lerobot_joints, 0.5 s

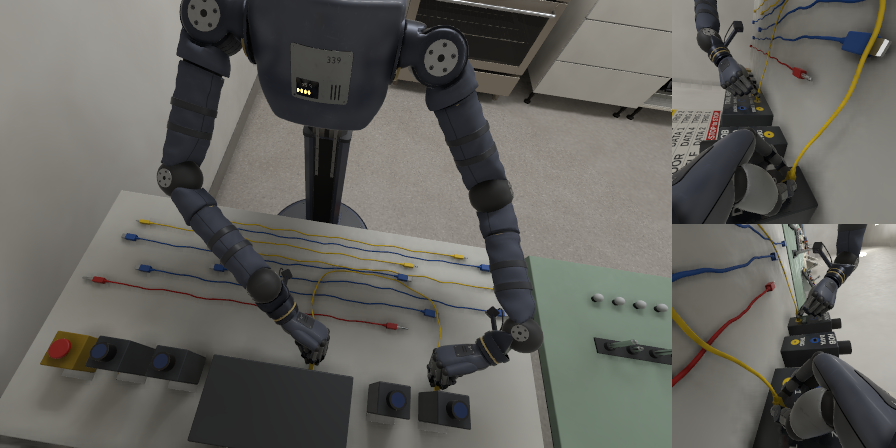R joints 46 14 -71 71 48 -23 -49, 613 75 40, 64 11 -76, 0 99 14, 0, tips 16 38 124, 16 57 125, 7 45 63, -10 43 56, -22 41 51. L joints 31 39 -19 55 94 -66 -133, 620 373 43, 64 -7 -77, 10 99 0, 0, tips 16 -39 123, 16 -58 125, 7 -45 63, -11 -43 56, -22 -42 51. Torso joints 816. Base. Camera 698 86 850, -49 -1 -87, -14 99 7
{"right_j1.pos": 45.5, "right_j2.pos": 13.7, "right_j3.pos": -71.1, "right_j4.pos": 70.6, "right_j5.pos": 47.8, "right_j6.pos": -22.6, "right_j7.pos": -48.7, "right_grip.pos": 0, "right_thumb_x.pos": 16.1, "right_thumb_y.pos": 37.6, "right_thumb_z.pos": 123.7, "right_index_x.pos": 16.0, "right_index_y.pos": 56.6, "right_index_z.pos": 125.2, "right_middle_x.pos": 6.8, "right_middle_y.pos": 45.3, "right_middle_z.pos": 62.9, "right_ring_x.pos": -9.8, "right_ring_y.pos": 42.6, "right_ring_z.pos": 56.3, "right_little_x.pos": -21.6, "right_little_y.pos": 41.3, "right_little_z.pos": 51.4, "left_j1.pos": 31.0, "left_j2.pos": 38.9, "left_j3.pos": -18.5, "left_j4.pos": 55.3, "left_j5.pos": 94.1, "left_j6.pos": -66.0, "left_j7.pos": -133.4, "left_grip.pos": 0, "left_thumb_x.pos": 16.0, "left_thumb_y.pos": -39.5, "left_thumb_z.pos": 123.1, "left_index_x.pos": 16.3, "left_index_y.pos": -58.4, "left_index_z.pos": 124.9, "left_middle_x.pos": 6.7, "left_middle_y.pos": -44.7, "left_middle_z.pos": 62.5, "left_ring_x.pos": -10.5, "left_ring_y.pos": -42.9, "left_ring_z.pos": 56.3, "left_little_x.pos": -21.7, "left_little_y.pos": -41.9, "left_little_z.pos": 51.2, "t1.pos": 815.8, "forward.pos": 0.0, "left.pos": 0.0, "turn_left.pos": 0.0}

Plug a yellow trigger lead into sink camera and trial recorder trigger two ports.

{"right_j1.pos": 54.2, "right_j2.pos": 13.8, "right_j3.pos": -82.8, "right_j4.pos": 62.9, "right_j5.pos": 81.0, "right_j6.pos": -15.8, "right_j7.pos": -72.3, "right_grip.pos": 1, "right_thumb_x.pos": 21.1, "right_thumb_y.pos": 72.2, "right_thumb_z.pos": 104.9, "right_index_x.pos": 23.9, "right_index_y.pos": 22.0, "right_index_z.pos": 104.2, "right_middle_x.pos": 6.8, "right_middle_y.pos": 44.9, "right_middle_z.pos": 63.2, "right_ring_x.pos": -10.2, "right_ring_y.pos": 42.1, "right_ring_z.pos": 56.3, "right_little_x.pos": -20.9, "right_little_y.pos": 40.8, "right_little_z.pos": 51.7, "left_j1.pos": 32.8, "left_j2.pos": 37.8, "left_j3.pos": -19.0, "left_j4.pos": 52.5, "left_j5.pos": 93.9, "left_j6.pos": -66.0, "left_j7.pos": -134.8, "left_grip.pos": 0, "left_thumb_x.pos": 13.3, "left_thumb_y.pos": -71.6, "left_thumb_z.pos": 106.0, "left_index_x.pos": 23.3, "left_index_y.pos": -22.5, "left_index_z.pos": 103.5, "left_middle_x.pos": 6.7, "left_middle_y.pos": -44.7, "left_middle_z.pos": 62.4, "left_ring_x.pos": -9.9, "left_ring_y.pos": -42.6, "left_ring_z.pos": 56.2, "left_little_x.pos": -21.6, "left_little_y.pos": -41.7, "left_little_z.pos": 51.9, "t1.pos": 816.8, "forward.pos": -0.1, "left.pos": 0.0, "turn_left.pos": 0.0}
